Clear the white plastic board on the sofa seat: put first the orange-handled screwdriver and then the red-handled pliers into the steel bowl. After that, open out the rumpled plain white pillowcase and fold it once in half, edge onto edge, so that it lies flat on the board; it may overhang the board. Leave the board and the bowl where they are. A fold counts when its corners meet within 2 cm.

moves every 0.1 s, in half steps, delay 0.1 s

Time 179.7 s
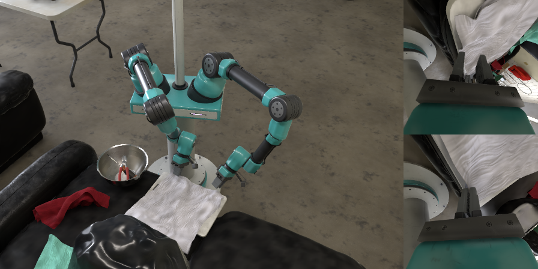C543 R471883571470587460447450431002 L523876548441572462453432444025

L513510508471498507500
L512506507474496505500
L512504507478494503500
L509504506482496502500
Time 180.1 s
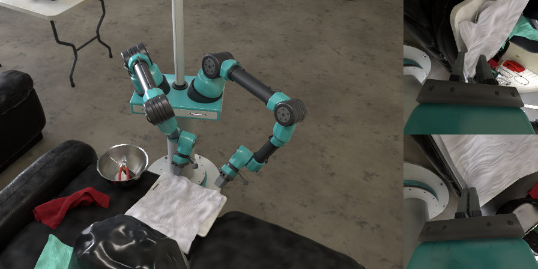C543 R471883571470587460447450431002 L525878549440560448457420458025

L507502503489498502500
hold
hold
hold
L494510492
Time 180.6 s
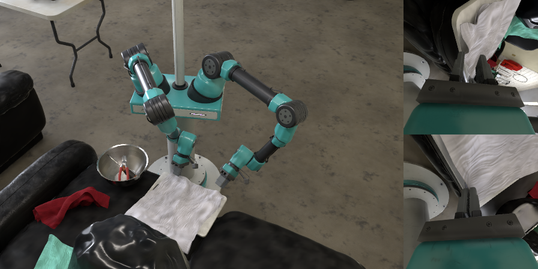C543 R471883571470587460447450431002 L526878550440557444458418461025

L492520484
L488522482
L486516478
L481510479
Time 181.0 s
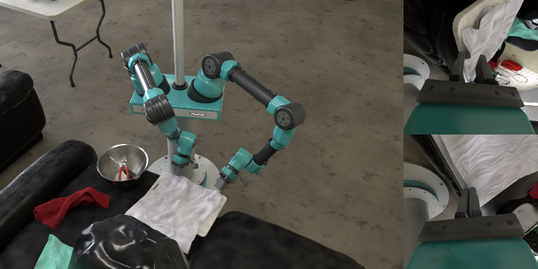C543 R471883571470587460447450431002 L525881547440557444458418461025

L481504482
L482500483
L483498485500500500490
L489498491
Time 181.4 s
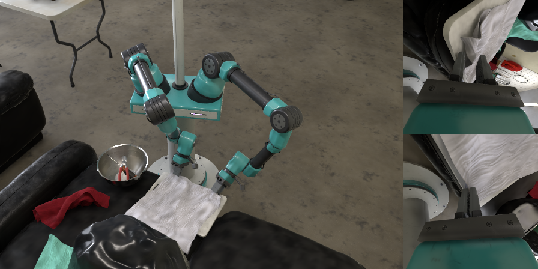C543 R471883571470587460447450431002 L520883542440557444458418461025

L495498496500500500486
hold
L500498500500500500493
L499496498500500500493
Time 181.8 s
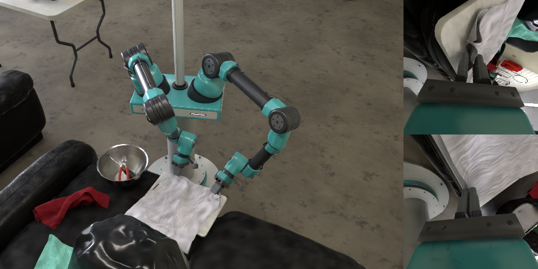C543 R471883571470587460447450431002 L519882542440557445458418461013

L499496498500500500493
hold
hold
L500500500500500500510
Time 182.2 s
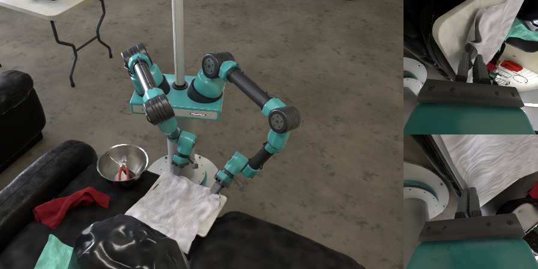C543 R471883571470587460447450431002 L519882541440557445458418461013

L500500500500500500509
hold
hold
L500500500500500500508
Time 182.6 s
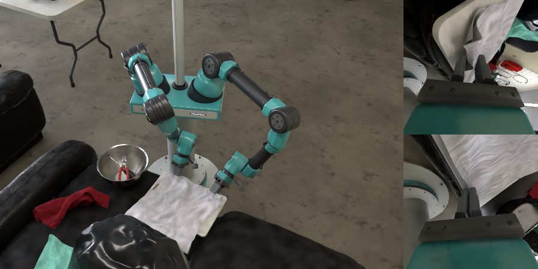C543 R471883571470587460447450431002 L519882541440557445458418461022

L501500502
hold
L502502503
L505502504
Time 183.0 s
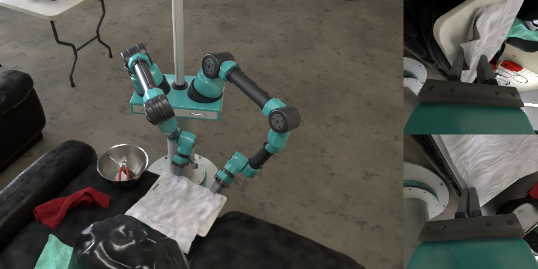C543 R471883571470587460447450431002 L519882542440557445458418461030

L512502511
L522500519
L530496528
L535488532
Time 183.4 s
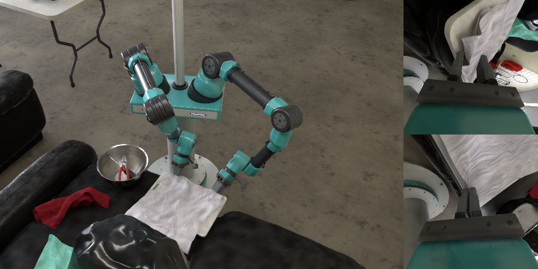C543 R471883571470587460447450431002 L524882546440557444458418461030

L533482528
L525480524
L513488513
L505496504
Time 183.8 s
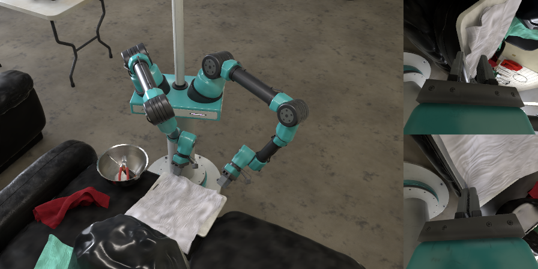C543 R471883571470587460447450431002 L529878551440557444458418461030

L500500500
hold
hold
R493502497495500503500
R486504493493500507504
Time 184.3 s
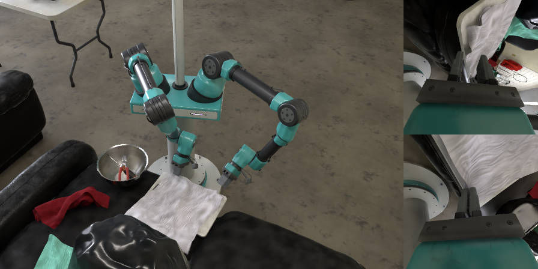C543 R470883571469586459448449432002 L529878551440557444458418461030

R487504494493500507500
R492502496495500503513
R499498498
R501494502498500501511
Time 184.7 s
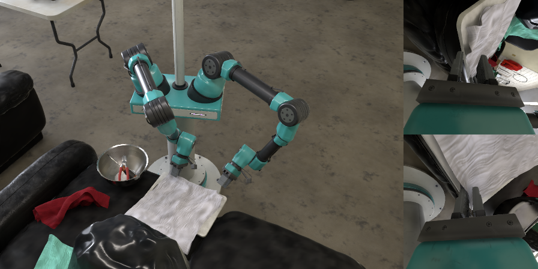C543 R468883570467583456449445434015 L529878551440557445458418461030

R506492508
R512488514502500499510
R520476523507500496500
R528462527513500491513
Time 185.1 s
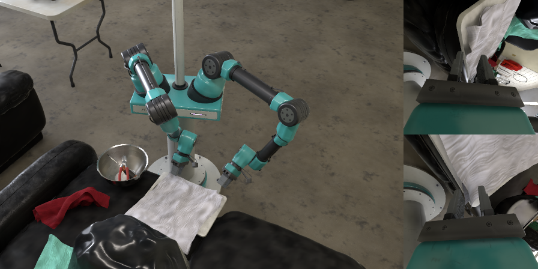C543 R471880573468584457449446433032 L529878551440557445458418461030

R533446528521500484500
R535438527526500481509
R529444522522500483500
R522460514517500486500
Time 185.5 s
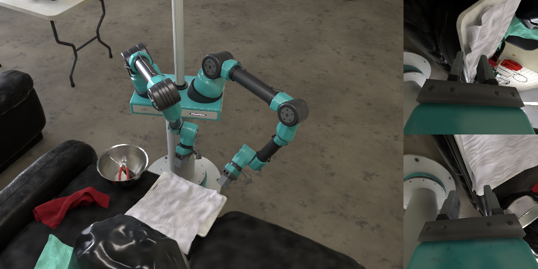C543 R478868579478593471444464426050 L529878551440557445458418461030

R512480507512500492500
R503494501
hold
R500500500
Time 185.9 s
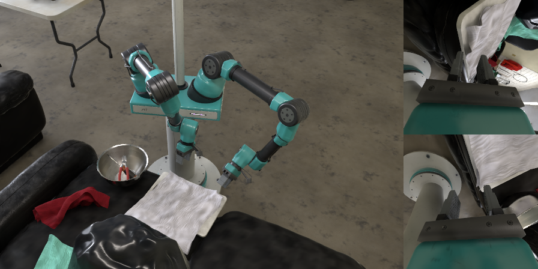C543 R479866580481595476442469424050 L529878551440557445458418461030

L501500497500502500504
L501504487500514500500
L503508472500528500508
L505510461500540500500
L502510460500542500500
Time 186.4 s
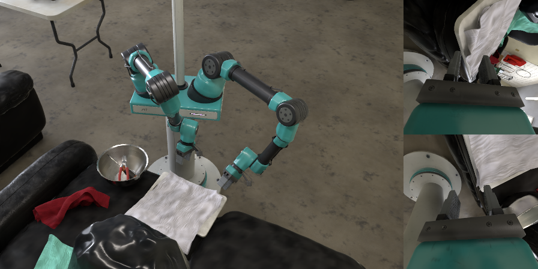C543 R479866580481595476442469424050 L530879547432557453453418468039

L492510469502528499500
L481508479
L477504487500502500500
L477500491
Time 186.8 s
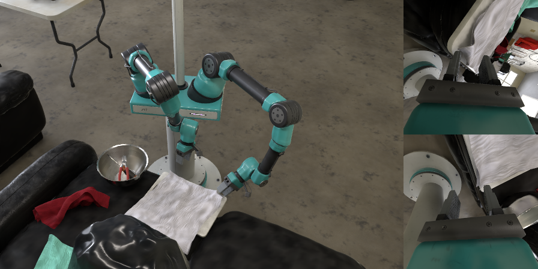C543 R479866580481595476442469424050 L528881541426557466448418476039

L478500493
L479500490
L479500490
L482498491
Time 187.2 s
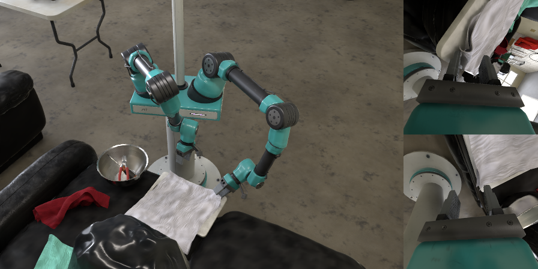C543 R479866580481595476442469424050 L523881539425557466448418476039

L489500495
L496500498
hold
hold
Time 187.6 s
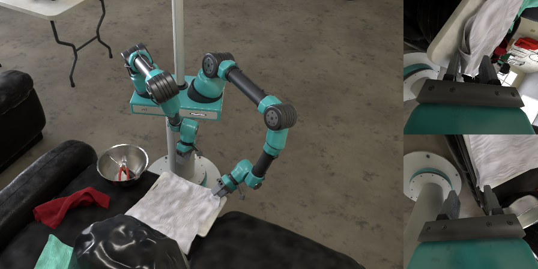C543 R479866580481595476442469424050 L521881538425557466448418476039

L507500503
L514500507
L518498509
L521494510
